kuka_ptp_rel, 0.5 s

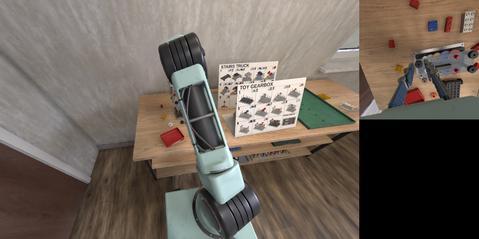R joints -20 43 -25 73 18 68 163, 621 57 106, 0 0 -100, 19 -98 0, 33. Torso joints 230. Base. Head -8 48. Camera -2 124 604, 66 -9 -74, -14 -99 0

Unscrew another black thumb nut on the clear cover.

PTP_REL {A1 0.88, A2 0.13, A3 1.59, A4 0.49, A5 -0.94, A6 -1.04, A7 0.52}
SET_torso({t1 1.4})
